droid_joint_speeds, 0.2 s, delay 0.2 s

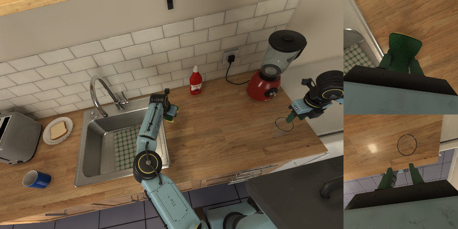R joints 111 51 -85 109 -71 105 -120, 396 -237 1129, 1 0 -100, 0 -100 0, 44. L joints 103 32 -113 56 114 -67 -17, 638 273 997, 23 -18 -96, -59 -80 1, 43. Torso joints 270. Camera 145 257 1773, 53 1 -85, -18 -98 -13

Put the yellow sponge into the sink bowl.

[0.00, 0.00, 0.00, 0.00, 0.00, 0.00, 0.00, 0.60, 0.14, 0.45, -0.21, 0.22, 0.12, 0.09, 0.30, 0.63, 0.001]
